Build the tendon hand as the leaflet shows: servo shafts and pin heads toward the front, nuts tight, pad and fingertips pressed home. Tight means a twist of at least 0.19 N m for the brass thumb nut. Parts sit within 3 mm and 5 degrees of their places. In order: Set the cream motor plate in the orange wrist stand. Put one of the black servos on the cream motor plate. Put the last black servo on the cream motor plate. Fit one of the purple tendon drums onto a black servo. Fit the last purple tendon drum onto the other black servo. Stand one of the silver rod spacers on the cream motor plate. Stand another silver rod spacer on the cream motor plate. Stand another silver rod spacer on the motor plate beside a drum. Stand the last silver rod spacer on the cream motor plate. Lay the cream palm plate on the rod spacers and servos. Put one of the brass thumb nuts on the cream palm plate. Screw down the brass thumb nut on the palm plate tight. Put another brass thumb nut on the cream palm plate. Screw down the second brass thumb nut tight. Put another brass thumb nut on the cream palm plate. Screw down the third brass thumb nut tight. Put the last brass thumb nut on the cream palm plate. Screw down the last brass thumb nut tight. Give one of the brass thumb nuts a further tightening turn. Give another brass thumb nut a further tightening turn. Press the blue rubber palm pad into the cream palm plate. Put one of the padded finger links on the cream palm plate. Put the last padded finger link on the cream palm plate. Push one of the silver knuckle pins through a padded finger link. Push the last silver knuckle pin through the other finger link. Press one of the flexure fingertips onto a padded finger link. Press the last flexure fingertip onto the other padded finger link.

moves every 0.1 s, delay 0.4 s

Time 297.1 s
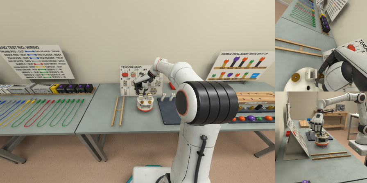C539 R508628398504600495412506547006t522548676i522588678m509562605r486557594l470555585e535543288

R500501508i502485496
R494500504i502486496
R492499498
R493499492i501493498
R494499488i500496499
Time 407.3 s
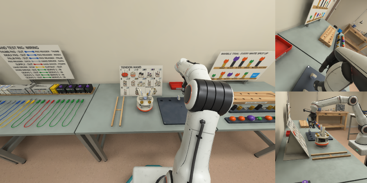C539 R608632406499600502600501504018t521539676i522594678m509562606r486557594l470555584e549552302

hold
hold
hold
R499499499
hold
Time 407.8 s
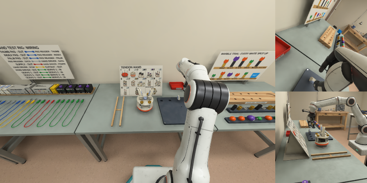C539 R610632407500600502600500503018t521539676i522594678m509562606r486557594l470555584e550552303

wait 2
R500510499
R500522499500501500500
R500530499
R501528499
R501524498
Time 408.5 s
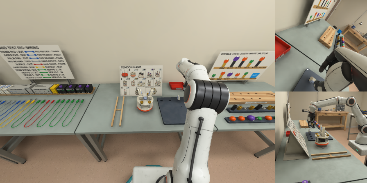C539 R610632407500600502600500503018t521539676i522594678m509562606r486557594l470555584e549552303

R500518498
R500509498
hold
hold
Rt500503500i499497500
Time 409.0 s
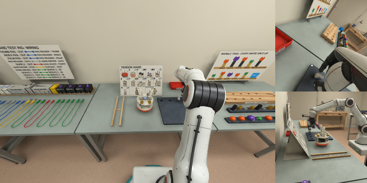C539 R610647406500600502600500503018t521539676i522594678m509562606r486557594l470555584e550554306

Rt500505500i500495500
Ri500495500
Rt500504500i501494500
Rt500503500i500494500
Rt500503500i500494500
Rt500504500i500497500
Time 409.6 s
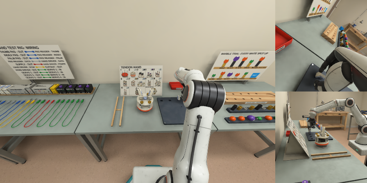C539 R610649406500600502600500503013t521542676i522590678m509562605r486557594l470555584e550555306

Rt500502499i501496498r500500499
Rt501508498i502490497m500500496r500500496l500501497
Rt501513496i502485495l501500496
Rt501515496m500500495r500500496l501501496
Rt501515496i502485495m500500495r500500496l501501496
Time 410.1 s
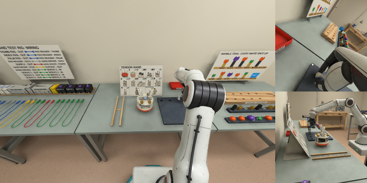C539 R610648406500600502600500503007t521545677i522585679m509562606r486557594l470555584e550555306

R499498499r500500496
R500494499m500500496r500501496l500501497
R500488498m500500496r500501496l500501497
R500484498
R500484499m500500496r499501496l500501497
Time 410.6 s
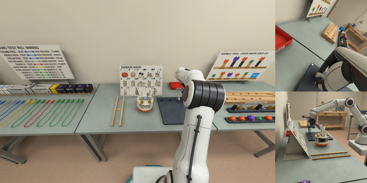C539 R610649406500600502600500503005t521546676i522583678m509562599r486557588l470557579e550555306

R500490500m500500496l500501497
hold
Rm500501496r500502498
R500499499
hold
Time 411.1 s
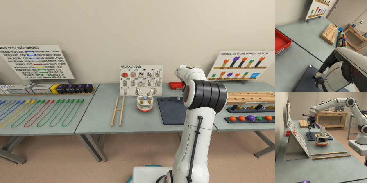C539 R610643406500600502600500503005t521546676i522583678m509563594r486558583l470558575e550553305

Rr499502499
R499491499500495500500
R496477499500486500500
R489465498500477500500
R478461496500471500500
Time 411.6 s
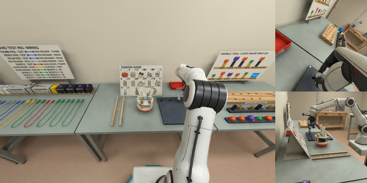C539 R610642406500600502600500503006t521546676i522583678m509564589r486560580l469559573e550554305

R467463494501468500500
R459469492501467501500
R455475491501466501500
R454478491501466501500
R454479490501466502500
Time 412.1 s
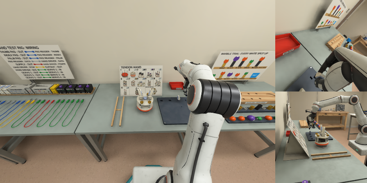C539 R604628405500600501592500539006t521546676i522583678m509564589r485561580l469559573e545544289

R454479489501466502500
R453479489501466502500
R452480491500467502500
R451481492500467503500
R450482492500466503500
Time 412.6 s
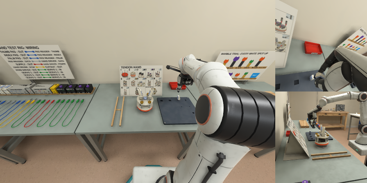C539 R583616401500600501556499583006t521546676i522583678m509564589r485561580l469559573e541539274

R451481492500466503500
R452481492500466503500
R452482492499466503500
R452483492499466503500
R454483492499466503500
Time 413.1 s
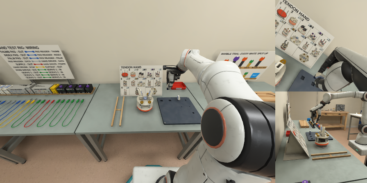C539 R557606397499600501495499600006t521546676i522583678m509564589r485561580l469559573e538537265

R454482490499466502500
R453483489499466502500
R452484489499466502500
R454489491498466502500
R457498493498467502500
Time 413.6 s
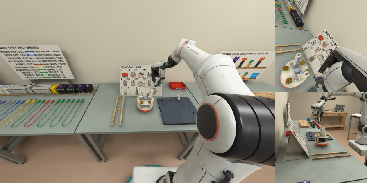C539 R530595394498600500432499573006t521546676i522583678m509564589r485561580l469559573e538538272

R467510495498471502500
R484521497498478502500
R497521498498486502500t503514496
R501512498
hold
